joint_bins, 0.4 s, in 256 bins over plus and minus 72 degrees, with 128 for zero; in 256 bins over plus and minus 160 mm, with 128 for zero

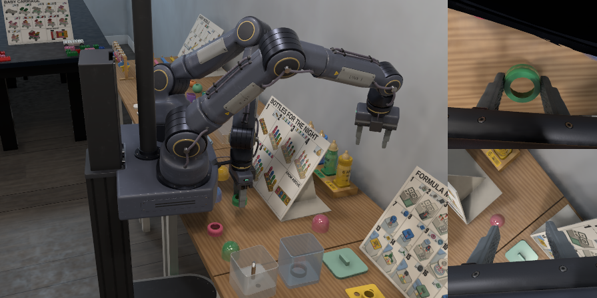R joints 7 38 8 70 -11 65 -61, 595 -222 325, 13 26 -96, 89 -45 0, 62. L joints -40 69 12 115 -66 27 -65, 250 -79 70, 0 0 -100, -6 100 0, 47. Torso joints 594. Base. Camera -95 -1354 954, 20 86 -47, 98 -21 3

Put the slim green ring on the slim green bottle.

128 128 128 128 128 128 128 144 132 117 137 131 137 138 120 95 128 128 128 128
